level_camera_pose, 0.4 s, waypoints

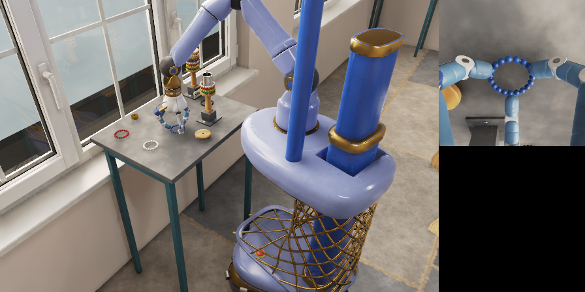R -177 792 1176, 0 100 0, -39 0 92, 47, tips 0 -32 135, 28 15 136, -27 15 135. Base. Camera 1609, -1 60 80, 100 2 0
R456698544500600500461500592047t500500500i500500500m500500500 B500500500

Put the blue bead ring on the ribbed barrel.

R442697531500600500461500592033t500502499i497498499m501497499
